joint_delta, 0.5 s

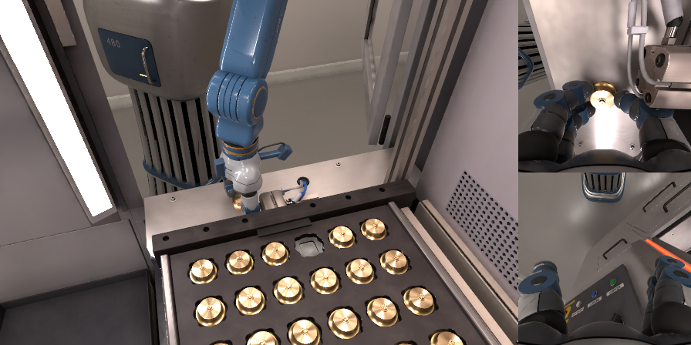R joints -31 38 -1 96 -20 58 -48, 446 33 404, 0 0 -100, 0 100 0, 115, tips 0 -72 116, 15 70 117, -15 70 117. L joints 55 57 17 86 -51 37 -136, 398 479 95, -3 -4 -100, 65 76 -5, 23, tips 0 23 115, 16 -23 118, -16 -23 118. Torso joints 430. Camera 790 748 596, -63 -37 -68, -49 87 -2

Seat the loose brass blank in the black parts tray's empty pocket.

R500500500501500500500500 L501489504507504505498485t500497499i499504498m500503499
